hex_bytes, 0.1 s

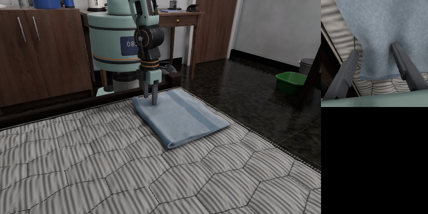R -33 348 658, 0 100 1, 52 0 -86, 56. Camera 914, 1 50 87, 100 -2 0

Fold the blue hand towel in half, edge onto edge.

7FF7EE7D57F38007FD4C2
